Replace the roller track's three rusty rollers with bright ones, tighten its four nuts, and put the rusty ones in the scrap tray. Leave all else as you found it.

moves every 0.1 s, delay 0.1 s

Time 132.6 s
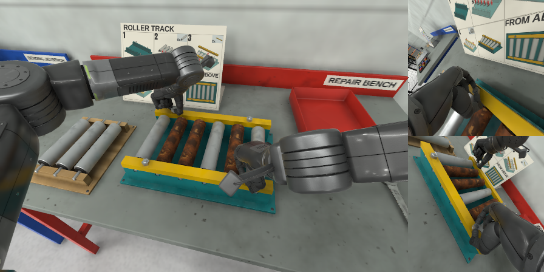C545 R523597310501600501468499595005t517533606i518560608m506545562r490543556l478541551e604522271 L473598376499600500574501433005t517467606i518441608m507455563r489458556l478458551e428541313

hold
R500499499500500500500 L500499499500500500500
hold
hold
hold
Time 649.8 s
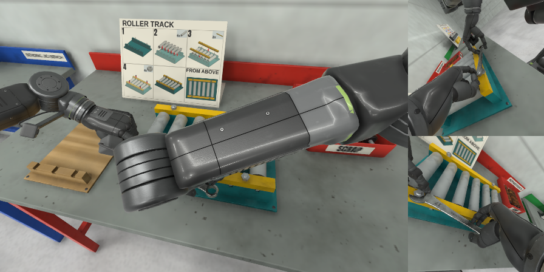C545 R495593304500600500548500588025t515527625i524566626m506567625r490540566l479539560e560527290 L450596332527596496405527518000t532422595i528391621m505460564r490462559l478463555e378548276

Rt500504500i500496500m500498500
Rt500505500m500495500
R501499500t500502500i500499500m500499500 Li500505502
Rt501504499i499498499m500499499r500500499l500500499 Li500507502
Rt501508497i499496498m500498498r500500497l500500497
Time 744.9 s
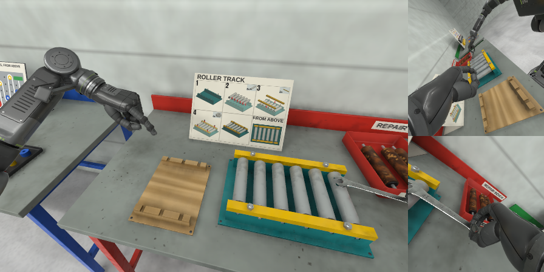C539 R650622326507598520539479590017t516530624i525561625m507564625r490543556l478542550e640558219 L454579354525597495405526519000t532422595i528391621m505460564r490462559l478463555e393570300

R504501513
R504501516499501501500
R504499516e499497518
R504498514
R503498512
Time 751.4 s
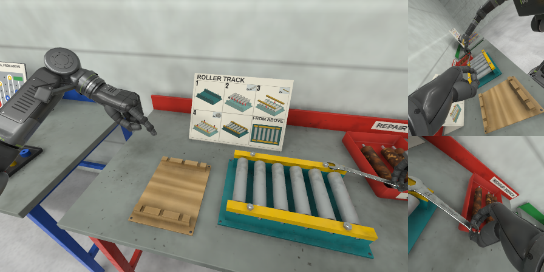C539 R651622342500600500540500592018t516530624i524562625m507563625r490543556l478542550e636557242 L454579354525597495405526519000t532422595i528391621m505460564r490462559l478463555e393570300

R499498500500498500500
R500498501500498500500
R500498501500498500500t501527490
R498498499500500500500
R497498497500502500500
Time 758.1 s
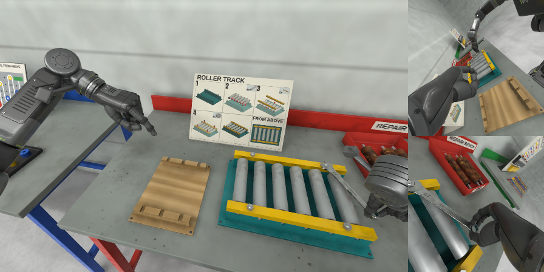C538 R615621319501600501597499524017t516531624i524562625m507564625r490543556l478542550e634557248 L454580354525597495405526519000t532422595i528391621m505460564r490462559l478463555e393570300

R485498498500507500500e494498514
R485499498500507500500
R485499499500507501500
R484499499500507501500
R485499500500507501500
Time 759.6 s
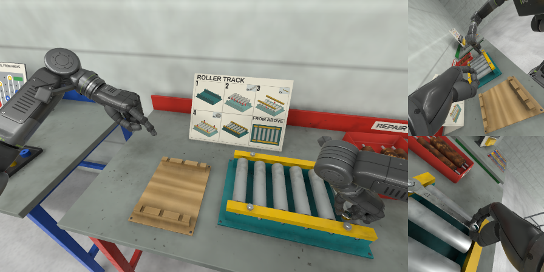C539 R596621319501600500599499484017t515532624i525563626m507565625r490543556l478542550e623557268 L454579354525597496405526519000t532422595i528391621m505460564r490462559l478463555e393570300

R484498504500507501500
R484498504501507501500i497484495m499482493e488494514
R484499504501507501500
R484498505500507501500e487494514
R484498506500507501500
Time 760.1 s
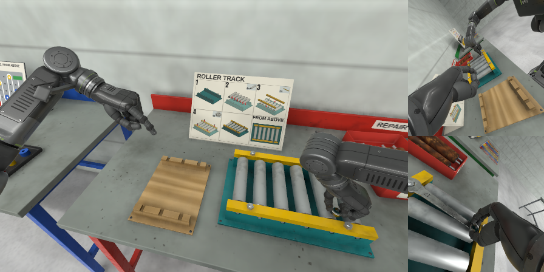C539 R590621320501600500596499471018t516532624i525564626m507566626r490543556l478542550e618554274 L454579354525597495405526519000t532422595i528391621m505460564r490462559l478463555e393570299

R485498506500507501500e486493513
R485499507501507501500
R485498507501507501500e486494512
R485499507501508501500
R485498508501508501500e486494511
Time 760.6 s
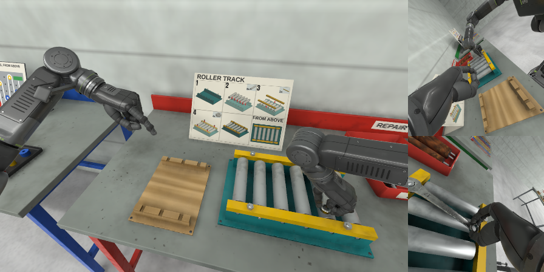C539 R584621323501600499591498458018t516533624i525564626m507566626r490543556l478542550e611552280 L454579354525597495405526519000t532422595i528391621m505460564r490462559l478463555e393570300

R485499509501507502500t502523491i497483494m498481492
R486498509501507502500e485494511
R487498509501507501500
R490497506
hold
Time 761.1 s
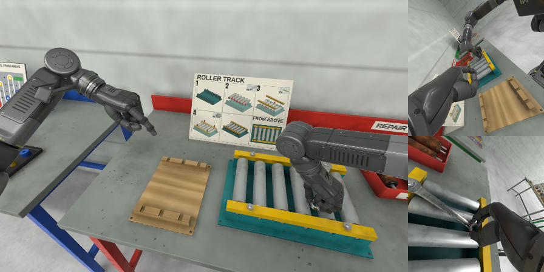C538 R580621327501600499584498446017t515533624i525564626m506566626r490543556l478542550e605550285 L454579354525597495405526519000t532422595i528391621m505460564r490462559l478463555e393570300

hold
hold
R495498502
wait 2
R493498504501502502500e494495504
R490498506500504502500e488490507
R487499507500504501500e480479510
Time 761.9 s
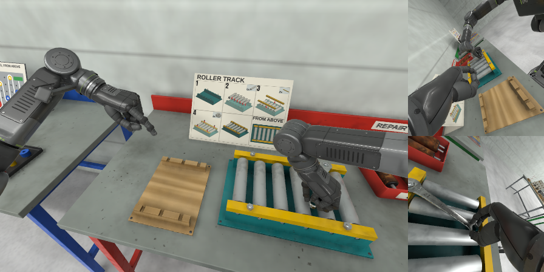C539 R578621327501600499582499443017t515533624i525564626m506566626r490543556l478542550e603549286 L454579354525597495405526519000t532422595i528391621m505460564r490462559l478463555e393570300

R488498508501505501500t504523491m499481491e474467510
R490498508502505501500e477473508
R490496508502505501500
R490498507501505501500e486494506
R491498508501505502500e483491506
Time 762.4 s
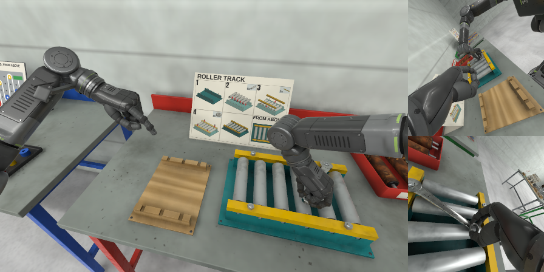C539 R576621330502600499578498437017t516533624i525564626m505566626r490543556l478542550e594539290 L454579354525597495405526519000t532422595i528391621m505460564r490462559l478463555e394570300

R490498508501505502500e482491506
R490499509501505501500
R489499509501505501500e485500506
R489498510502506501500e485497505
R490498510502505501500
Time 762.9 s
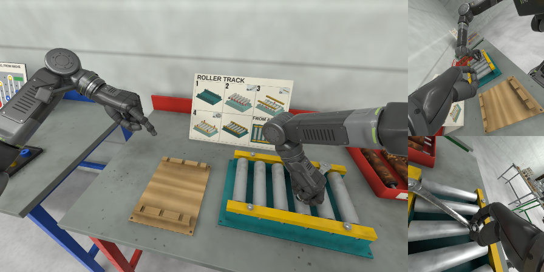C538 R573622333502600499571498430017t515533624i525564626m505566626r490543556l478542550e587537293 L454580354525597495405526519000t532422595i528391621m505460564r490462559l478463555e393570300

R491497509501505502500e487499504
R491499509501505502500
R490498510502505501500
R492497509502503501500t503521492i496482493e491501503
hold
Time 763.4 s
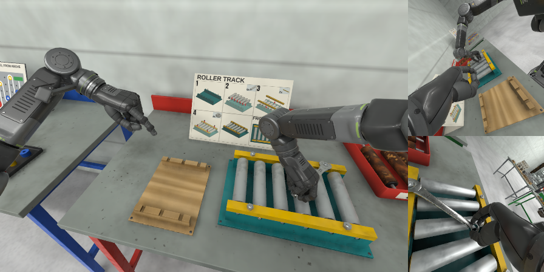C538 R570621336502600499564498423017t515533624i525564626m505566626r490543556l478542550e581537295 L454579354525597496405526519000t532422595i528391621m505460564r490462559l478463555e393570300

hold
hold
hold
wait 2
R497498501501499501500
R499498498501497501500
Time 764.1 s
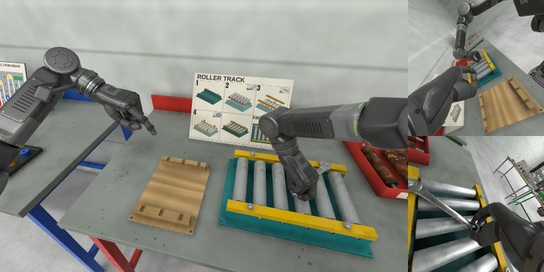C539 R570621337501600499564498423018t515533624i524564626m505566626r490543556l478542550e580537295 L454579354525597495405526519000t532422595i528391621m505460564r490462559l478463555e393570300

R500499497501496501500e508499497
R501499496501496501500
R502499496501496501500e510501497
R502498495501497501500t502524491m501484493
R502499496500498501500
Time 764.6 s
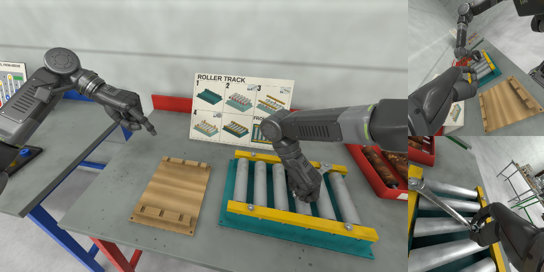C538 R571622335501600500569499428017t516531624i523562625m505563625r490543556l478542550e584537293 L454580354525597495405526519000t532422595i528391621m505460564r490462559l478463555e394571299

Rt501526490i498485495
hold
hold
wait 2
R502498499
hold
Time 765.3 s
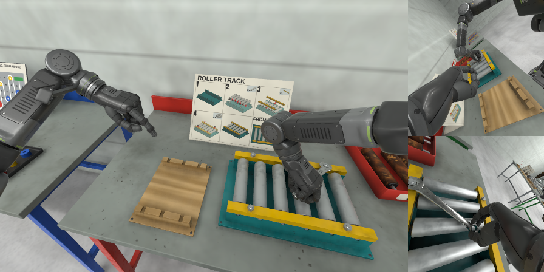C538 R572622334500600500570499429018t516530624i524562625m507563625r490543556l478542550e585537293 L454580354525597495405526519000t532422595i528391621m505460564r490462559l478463555e394570299

hold
R501499499
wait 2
R499499497
R498499495e494493500
R497499494e491489500
R496499493e491490500
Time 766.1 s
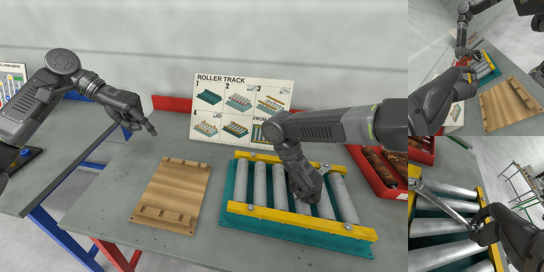C539 R571621333500600500570500429018t516530624i524562625m507563625r490543556l478542550e585534292 L454579354525597495405526519000t532422595i528391621m505460564r490462559l478463555e394570299

R496498494e492491500
R497501493e492493500
R497499494
R497500494e492493500
R497498495t500527490i498486495
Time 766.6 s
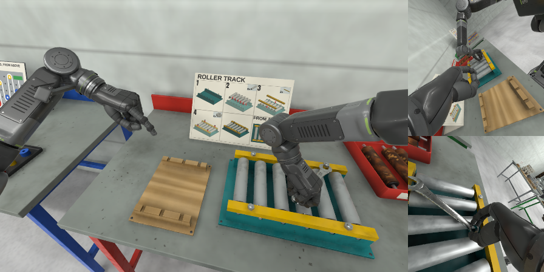C539 R569621331500600500570499429018t516530624i524562625m507563625r490543556l478542550e581530292 L454579354525597495405526519000t532422595i528391621m505460564r490462559l478463555e394570299

R498498495e492493500
R499500495
R500499498
hold
hold
R499499498499498499500
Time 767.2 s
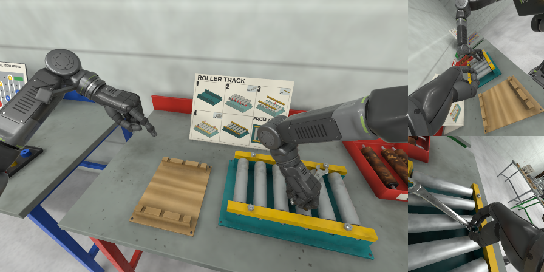C538 R568622329500600500570499429018t515530624i525561625m507563625r490543556l478542550e579528292 L454580354525597495405526519000t532422595i528391621m505460564r490462559l478463555e394570299

R497499496499495499500e498503502
R497499495498493498500
R498499495498493498500e501504501
R499498496499493499500
R500499495499492499500e506503499
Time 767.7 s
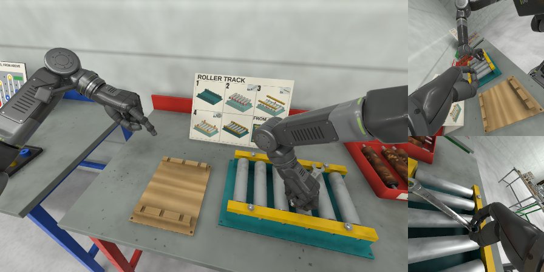C539 R567621328503600497576496435017t515530624i525561625m507563625r490543556l478542550e578528293 L454579354525597495405526519000t532422595i528391621m505460564r490462559l478463555e394570299

R501498494499491500500e509504499
R503500493500490500500e513505498
R505499494500489500500e516504496
R506499494500488501500e518506496
R508498495500487501500e518505495
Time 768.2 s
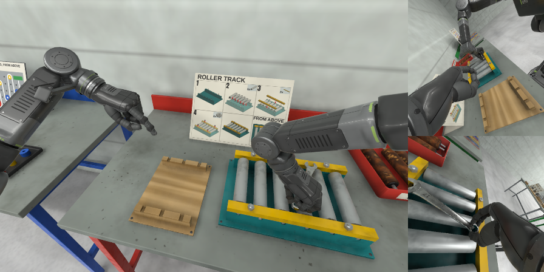C539 R567621325504600497585495448017t515530624i525561625m507563625r490543556l478542550e584529291 L454579354525597495405526519000t532422595i528391621m505460564r490462559l478463555e394570299

R509498495500487501500
R510500495500487500500t502527490i497488496
R510498497500487500500e514500493
R511499497500487501500e519505492
R512499497500487501500
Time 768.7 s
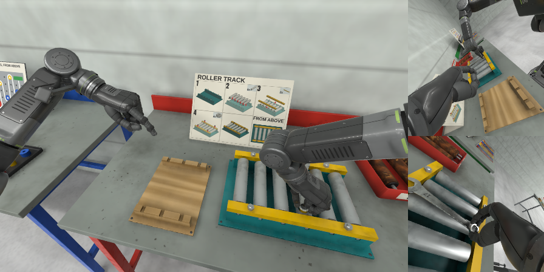C539 R572621324504600498595496470018t516530624i524562625m507563625r490543556l478542550e592530288 L454579354525597495405526519000t532422595i528391621m505460564r490462559l478463555e394570299

R512498498500487501500e518503491
R512499498500486500500e521509491
R513500499500486501500e523510489
R513500500500486501500e522509488
R513500501500487501500
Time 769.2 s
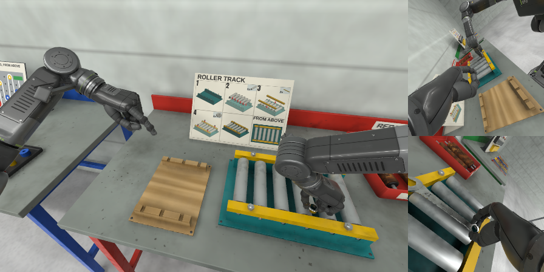C539 R577621323503600499600497494018t516530624i524562625m507563625r490543556l478542550e603533283 L454579354525597495405526519000t532422595i528391621m505460564r490462559l478463555e394570299

R513499503500486501500e518507488
R513498504500486501500e520508486
R513498504500486501500
R513498505500486501500
R513498507500486501500e516505486
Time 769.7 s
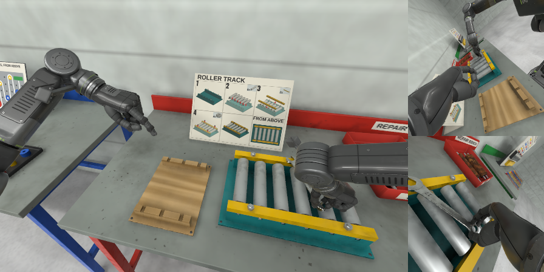C539 R583621325501600499599499517018t516530624i524562625m507563625r490543556l478542550e612537277 L454580354525597495405526519000t532422595i528391621m505460564r490462559l478463555e394570299

R513499507500486500500e517511486
R512499508500486500500
R511499509500486500500
R510498510500485500500
R510498511500485500500
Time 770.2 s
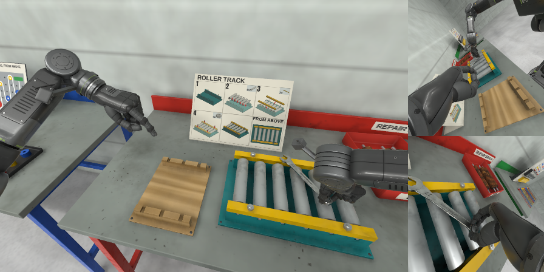C538 R589621329501600498591500541018t516530624i524562625m507563625r490543556l478542550e619540270 L454580354525597495405526519000t532422595i528391621m505460564r490462559l478463555e394570299

R510497513500485499500e508504491
R509496515500485499500e508509493
R507496516499485499500
R507495516499486499500
R507497515499486499500
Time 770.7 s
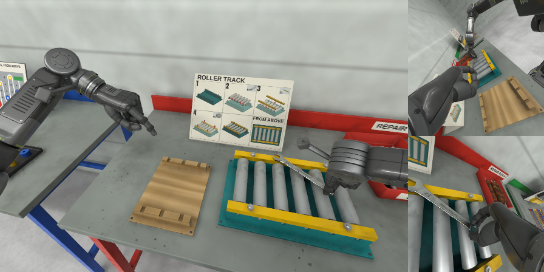C538 R594620338503600498575500566018t516530624i524562625m507563625r490543556l478542550e623542266 L454580354525597496405526519000t532422595i528391621m505460564r490462559l478463555e394570299

R506496516500486499500
R505496517500486499500
R504497517500487499500
R504497517500488499500
R504497517499488499500
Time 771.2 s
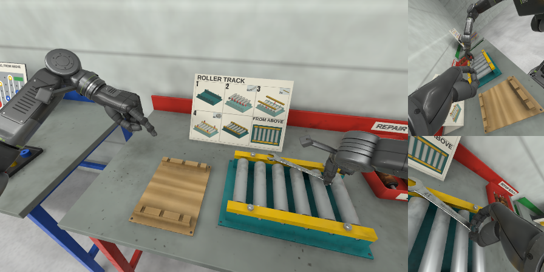C538 R597619347505600497556500583018t516530624i524562625m507563625r490543556l478542550e623542266 L454580354525597495405526519000t532422595i528391621m505460564r490462559l478463555e394570299

R504497517499488499500
R503497517500488499500
R503497517500489499500e495499507
R502497516500490499500
R501497516501490499500
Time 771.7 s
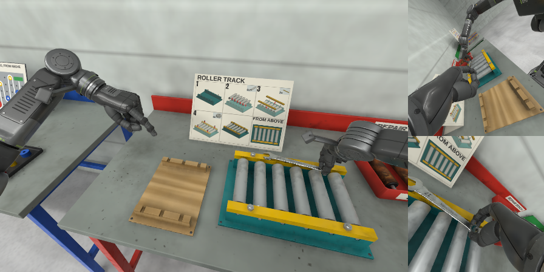C538 R599618356508600497537500593018t516530624i524562625m507563625r490543556l478542550e622543268 L454580354525597495405526519000t532422595i528391621m505460564r490462559l478463555e393570299

R501498515501490500500
R501500515501490501500
R500500515502491502500t500527489m498485493
R500502515502491502500
R501502513502492502500
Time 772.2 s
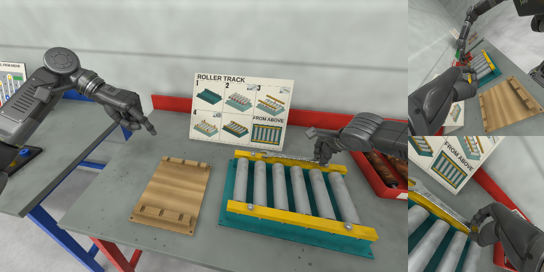C539 R599618363508600499522500598018t516530624i524562625m507563625r490543556l478542550e620544271 L454579354525597495405526519000t532422595i528391621m505460564r490462559l478463555e393570299

R500503510502494502500
R499503506502496502500
R498502504501497502500
R498502504501498502500
R497502504502498502500
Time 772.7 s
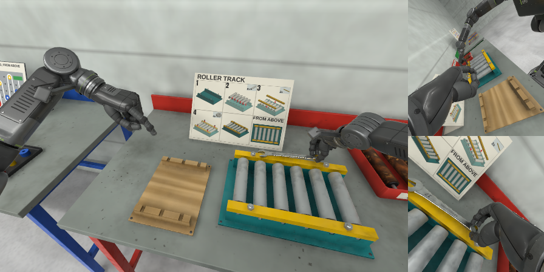C539 R599620370503600502510498599017t514531624i524562625m505564625r490543556l478542550e618548273 L454579354525597495405526519000t532422595i528391621m505460564r490462559l478463555e393570299

R498502503502499502500
R499502502501499502500
hold
hold
R500499499
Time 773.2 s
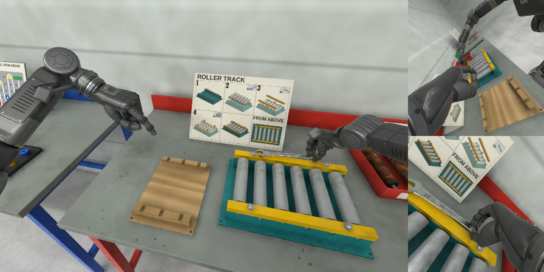C539 R598621372500600504508496600017t514531624i524562625m505564625r490543556l478542550e618550273 L454579354525597495405526519000t532422595i528391621m505460564r490462559l478463555e393570299

hold
hold
hold
hold
R499499499
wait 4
R499499499
R497499500e497497503
R496499500500499499500t503527490i499488496
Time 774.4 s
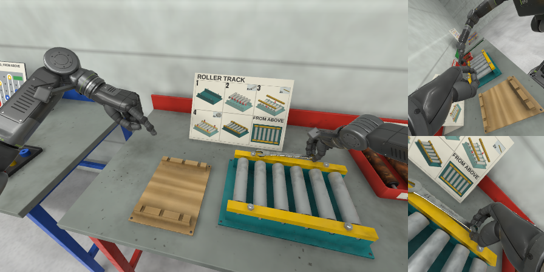C539 R597621372500600504508496600017t514531624i524562625m505564625r490543556l478542550e618550274 L454579354525597495405526519000t532422595i528391621m505460564r490462559l478463555e393570299

R496499500
R497499499
R497499498
R497499498
R496499498
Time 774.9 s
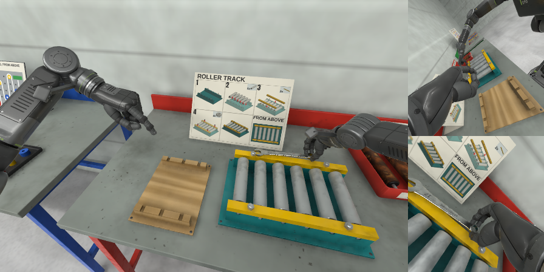C539 R596621372501600504507496600017t515531624i525561625m505564625r490543556l478542550e617548274 L454579354525597495405526519000t532422595i528391621m505460564r490462559l478463555e393570299

R494499499
R500499499
hold
hold
hold
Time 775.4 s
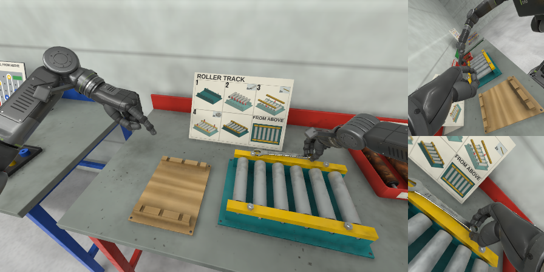C539 R595621372500600504507496600017t514531624i525561625m505564625r490543556l478542550e617548274 L454579354525597495405526519000t532422595i528391621m505460564r490462559l478463555e393570299

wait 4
R500500498500499500500
R500500497
hold
R500500499500499500500
R500500500500498500500
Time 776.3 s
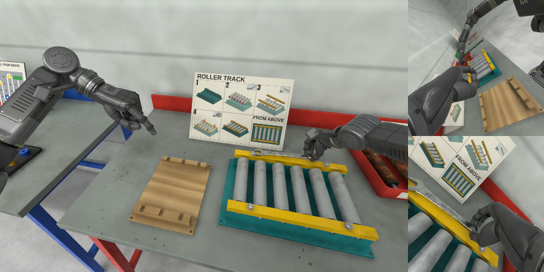C539 R596621371500600504507496600017t515531624i525561625m505564625r490543556l478542550e618549274 L454579354525597495405526519000t532422595i528391621m505460564r490462559l478463555e393570299

R500500500500498500500
hold
R499500498500501500500
R499500495499502500500
R499500494499503500500
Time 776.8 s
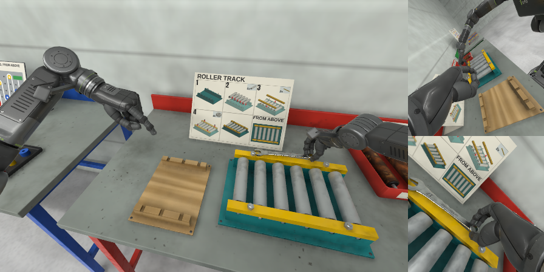C539 R596621371499600504505496600017t515531624i525561625m505564625r490543556l478542550e618549274 L454579354525597495405526519000t532422595i528391621m505460564r490462559l478463555e393570299

R500500494499503500500t504527490i497488496
R500500497499501499500
R500500500499499499500
R500500502500498500500
R500500502500498500500
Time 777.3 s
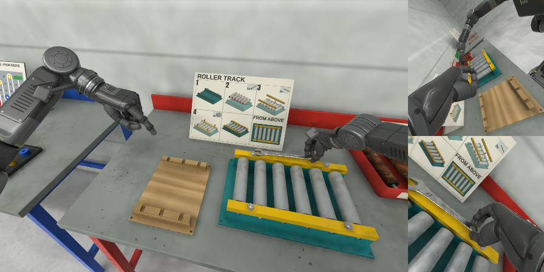C539 R596621370500600502508498600017t515531624i524561625m505564625r490543556l478542550e618548274 L454579354525597495405526519000t532422595i528391621m505460564r490462559l478463555e393570299

R500500501
R499500500
hold
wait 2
R500499500
R501499500
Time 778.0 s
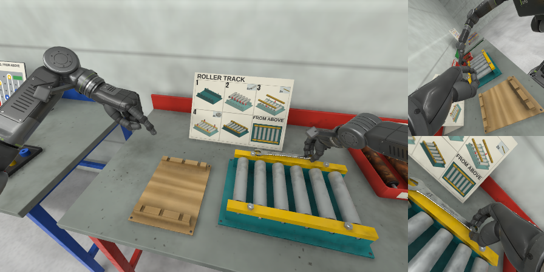C539 R596621371500600502506498600017t515531624i524561625m505564625r490543556l478542550e617549274 L454579354525597495405526519000t532422595i528391621m505460564r490462559l478463555e393570299

R501499500
R502498500500499499500
R502498501
hold
hold
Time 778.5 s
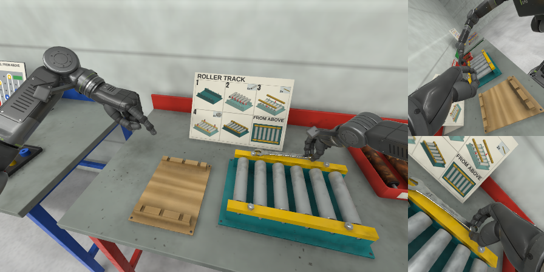C539 R596621372500600502505498600017t515531624i524561625m505564625r490543556l478542550e617549274 L454579354525597495405526519000t532422595i528391621m505460564r490462559l478463555e394570299

R501498499
Rt502527490m501484492
hold
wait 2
R500499499502499498500
R500498500503499497500
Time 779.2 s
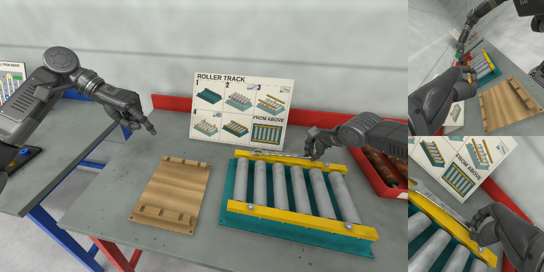C539 R596621372500600502505498600017t515531624i524560625m507564625r490543556l478542550e617549274 L454579354525597495405526519000t532422595i528391621m505460564r490462559l478463555e393570299

R500498500503499497500
R500499499503498497500
R500500499503498497500
R500499499504499497500
R500498499504499497500t503525490m498483492
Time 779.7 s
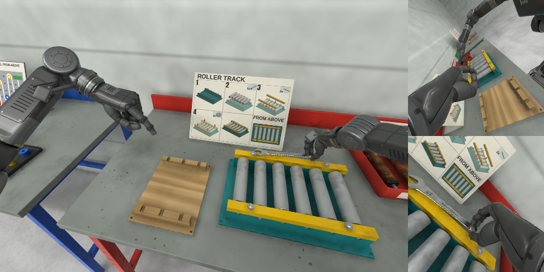C539 R596621372505600507503493600012t515533624i524558624m507562625r490543556l478542550e618549274 L454579354525597495405526519000t532422595i528391621m505460564r490462559l478463555e393570299

R500498499503499498500t502513494i498491497m499495499
R500499499500500500500t499489505i501504502m500506505r500497510l501498509
Rt499492505i501501502m501503505
Rt500496503i501500501m501501503
Rt500503501i500497501m500496501
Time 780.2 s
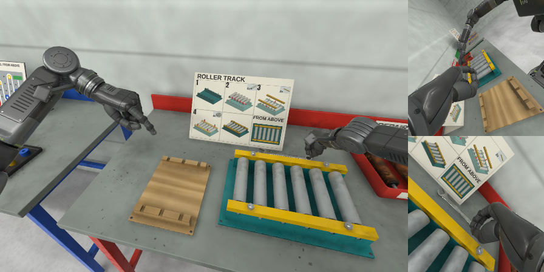C539 R596620372507599510502490599000t515542622i523555624m506555623r490540561l478540555e618549273 L454579354525597495405526519000t532422595i528391621m505460564r490462559l478463555e393570299

Ri500496500m500495500
Rt500503499i500498499m500498499
R500497503499502501500t501514494i498493497m499493496r500501498l500500499
R499495510498506502500t503524489i497489495m499489493r500500497l501500497
R498493515497508503500t503527487i497487495m499487493r500500497
